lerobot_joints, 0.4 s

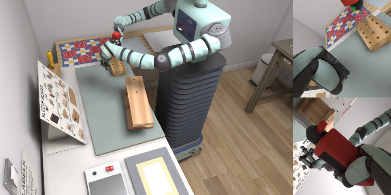R joints 7 57 -13 115 -58 40 12, 448 -201 1126, 89 44 -8, -44 90 6, 5, tips 14 31 101, 19 54 102, 5 44 95. L joints 72 8 -53 51 98 -77 -11, 529 -92 1018, -2 9 -100, -19 98 9, 0, tips 18 -37 68, 15 -40 105, 5 -37 62. Torso joints 370. Base. Camera 809 977 1867, -33 -63 -70, -90 42 5
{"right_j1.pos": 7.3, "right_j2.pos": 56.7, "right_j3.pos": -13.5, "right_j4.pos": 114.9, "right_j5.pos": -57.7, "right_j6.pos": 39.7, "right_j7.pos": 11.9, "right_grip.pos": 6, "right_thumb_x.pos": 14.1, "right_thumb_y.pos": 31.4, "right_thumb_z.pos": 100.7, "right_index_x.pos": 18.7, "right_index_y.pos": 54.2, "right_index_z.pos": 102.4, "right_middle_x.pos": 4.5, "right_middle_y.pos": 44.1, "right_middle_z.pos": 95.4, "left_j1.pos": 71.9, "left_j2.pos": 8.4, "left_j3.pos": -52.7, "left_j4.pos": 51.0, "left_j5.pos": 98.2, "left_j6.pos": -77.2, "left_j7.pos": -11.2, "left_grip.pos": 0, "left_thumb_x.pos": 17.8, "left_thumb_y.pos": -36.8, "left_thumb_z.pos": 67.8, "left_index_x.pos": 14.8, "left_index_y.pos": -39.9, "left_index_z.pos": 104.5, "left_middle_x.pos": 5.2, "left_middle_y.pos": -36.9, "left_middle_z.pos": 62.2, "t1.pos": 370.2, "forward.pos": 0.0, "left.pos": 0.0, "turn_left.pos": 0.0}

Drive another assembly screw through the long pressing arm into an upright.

{"right_j1.pos": 6.9, "right_j2.pos": 55.9, "right_j3.pos": -14.1, "right_j4.pos": 114.0, "right_j5.pos": -57.9, "right_j6.pos": 40.2, "right_j7.pos": 10.5, "right_grip.pos": 0, "right_thumb_x.pos": 16.7, "right_thumb_y.pos": 56.3, "right_thumb_z.pos": 87.7, "right_index_x.pos": 16.6, "right_index_y.pos": 36.1, "right_index_z.pos": 96.0, "right_middle_x.pos": 4.4, "right_middle_y.pos": 40.7, "right_middle_z.pos": 93.4, "left_j1.pos": 71.9, "left_j2.pos": 8.4, "left_j3.pos": -52.7, "left_j4.pos": 51.2, "left_j5.pos": 98.2, "left_j6.pos": -77.2, "left_j7.pos": -11.1, "left_grip.pos": 0, "left_thumb_x.pos": 17.7, "left_thumb_y.pos": -37.0, "left_thumb_z.pos": 67.8, "left_index_x.pos": 14.9, "left_index_y.pos": -39.4, "left_index_z.pos": 104.6, "left_middle_x.pos": 5.2, "left_middle_y.pos": -36.9, "left_middle_z.pos": 62.1, "t1.pos": 370.3, "forward.pos": 0.0, "left.pos": 0.0, "turn_left.pos": 0.0}
